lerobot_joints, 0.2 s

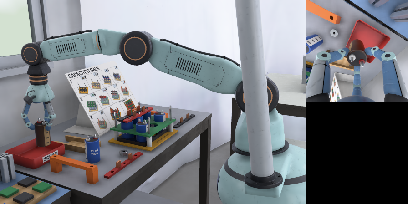R joints -19 55 36 -3 78 23, 648 221 132, 4 1 -100, 100 -8 4, 43, tips 0 -30 146, 26 15 146, -25 15 146. Torso joints 270. Base. Camera -218 948 493, 48 -84 -26, -87 -49 -2
{"j1.pos": -18.7, "j2.pos": 55.5, "j3.pos": 35.7, "j4.pos": -2.7, "j5.pos": 78.5, "j6.pos": 23.4, "grip.pos": 30, "thumb_x.pos": 0.0, "thumb_y.pos": -29.8, "thumb_z.pos": 146.0, "index_x.pos": 25.8, "index_y.pos": 15.0, "index_z.pos": 146.1, "middle_x.pos": -24.7, "middle_y.pos": 14.8, "middle_z.pos": 145.7, "t1.pos": 269.9, "forward.pos": 0.0, "left.pos": 0.0, "turn_left.pos": 0.0}

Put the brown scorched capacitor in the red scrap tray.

{"j1.pos": -18.7, "j2.pos": 56.2, "j3.pos": 34.5, "j4.pos": -2.5, "j5.pos": 78.6, "j6.pos": 23.3, "grip.pos": 20, "thumb_x.pos": 0.0, "thumb_y.pos": -8.5, "thumb_z.pos": 137.6, "index_x.pos": -0.5, "index_y.pos": -2.5, "index_z.pos": 131.1, "middle_x.pos": 0.6, "middle_y.pos": 1.3, "middle_z.pos": 133.5, "t1.pos": 270.0, "forward.pos": -0.1, "left.pos": -0.1, "turn_left.pos": 0.0}
